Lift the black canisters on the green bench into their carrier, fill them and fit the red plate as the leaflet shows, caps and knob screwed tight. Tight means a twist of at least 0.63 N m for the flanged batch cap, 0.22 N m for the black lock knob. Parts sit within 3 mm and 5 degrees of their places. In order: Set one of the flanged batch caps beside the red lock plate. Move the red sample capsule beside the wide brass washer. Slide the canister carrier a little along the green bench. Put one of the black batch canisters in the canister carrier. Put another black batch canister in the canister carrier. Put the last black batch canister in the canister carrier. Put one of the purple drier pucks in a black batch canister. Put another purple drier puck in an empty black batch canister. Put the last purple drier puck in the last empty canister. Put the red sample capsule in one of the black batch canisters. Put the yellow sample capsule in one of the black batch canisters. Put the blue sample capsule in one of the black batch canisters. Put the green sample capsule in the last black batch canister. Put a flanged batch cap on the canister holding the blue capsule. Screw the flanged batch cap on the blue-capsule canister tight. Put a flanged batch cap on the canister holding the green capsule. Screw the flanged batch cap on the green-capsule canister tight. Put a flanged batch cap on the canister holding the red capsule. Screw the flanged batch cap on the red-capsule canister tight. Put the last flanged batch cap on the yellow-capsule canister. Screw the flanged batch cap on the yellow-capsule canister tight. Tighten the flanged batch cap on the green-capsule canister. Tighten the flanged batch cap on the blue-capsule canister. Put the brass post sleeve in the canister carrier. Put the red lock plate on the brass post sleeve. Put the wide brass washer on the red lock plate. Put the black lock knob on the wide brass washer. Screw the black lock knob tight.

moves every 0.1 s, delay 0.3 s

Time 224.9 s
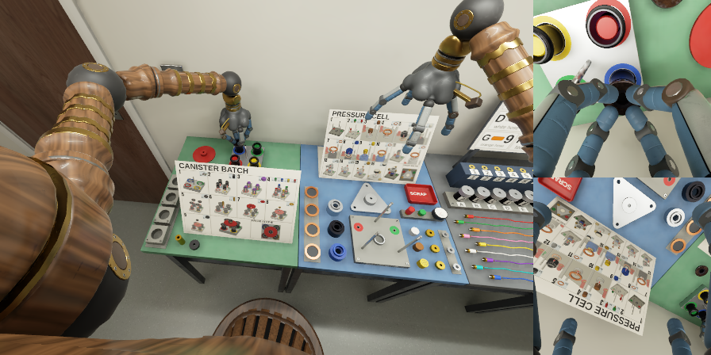C555 R605620385500600500405500531195t500390679i609500679m500609679r391500679e641590296 L467692438500600500403500476020t500520679i520500678m501480679r481500679e404578365

L500506498500548500500t500504501m500498501r497499501e505508501
L500505498500547500500t500504502i502500502e505507501
L500502498500547500500e504506501
L500500498500523499500m500497502
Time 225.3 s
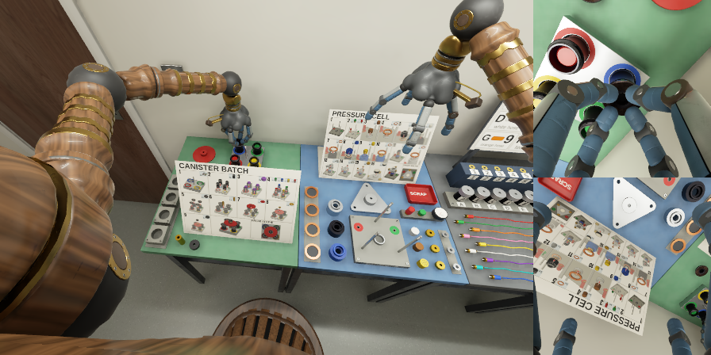C555 R605620385500600500405500531195t500390679i609500679m500609679r391500679e641590296 L467692437500600500411500546020t500520678i520500678m501480678r480499678e404578365

L499498498500484499500r499500501e502502501
L499497498500461500500t500502501m499500500r501501500
L500498498500455500500m499502499e507501503
L500498498500454500500t500498499i499500499m500502499
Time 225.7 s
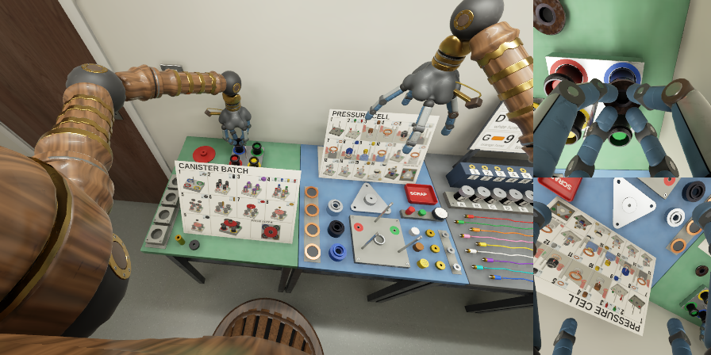C555 R605620385500600500405500531195t500390679i609500679m500609679r391500679e641590295 L467691437500600500426500567025t500522680i521500680m501478680r478499680e403578364

L500498499500454500500e505503501
L500500498500454500500t500498499
L501499499500454500500e508502503
L501499499500454500500
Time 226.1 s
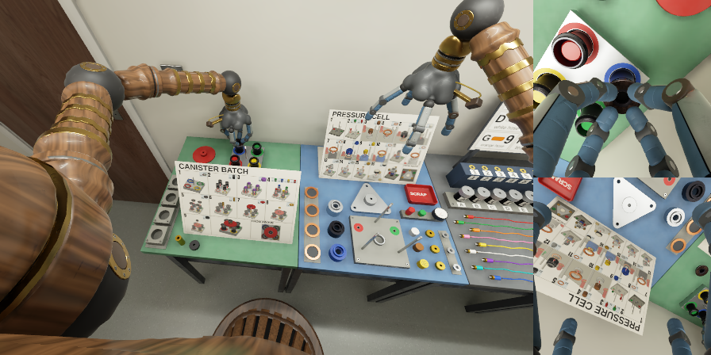C555 R605620385500600500405500531195t500390679i609500679m500609679r391500679e641590295 L467691437500600500400500502023t500522680i521500679m500479679r479500679e403577364

L500499499500454500500e506502502
L500500498500454500500
L500498499500454500500e506501502
L500498498500454500500
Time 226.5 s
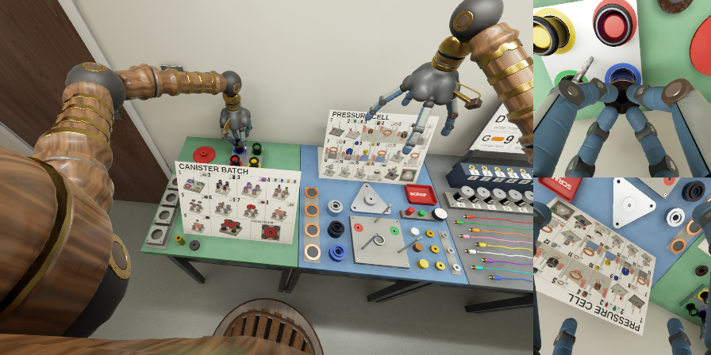C555 R605620385500600500405500531195t500390679i609500679m500609679r391500679e641591295 L467691437500600500423500436022t500521679i521500679m500479679r479500679e404577364

L500499499500454500500e505502501
L500499499500454500500
L500498499500454500500e506501502
L500499499501454500500
